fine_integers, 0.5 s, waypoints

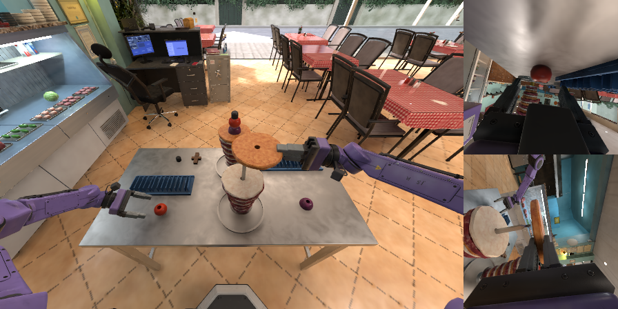R 473 -146 393, 14 99 -1, 1 1 100, 15. L 461 387 64, 8 -84 -54, 100 10 0, 78. Base. Head 0 45. Camera 132 0 717, 71 0 -70, 0 -100 0
47269,-14609,39285,1590,21586,21429,1548,46056,38738,6375,15242,16820,-8331,7839,0,0,0,20,7811

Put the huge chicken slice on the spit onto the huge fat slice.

46634,-10976,38418,1445,21536,21580,38,46051,38750,6377,15238,16816,-8334,7839,-2,-2,1,30,7811
